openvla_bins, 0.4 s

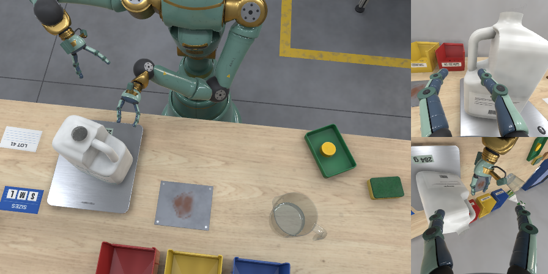R -301 -184 974, 49 73 48, 86 -31 -42, 83, tips 0 -50 96, 0 49 97. L -242 -51 1037, -34 88 -34, -94 -32 9, 36, tips 0 3 101, 0 -44 97. Camera 2046, 0 -35 -94

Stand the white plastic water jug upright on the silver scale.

done
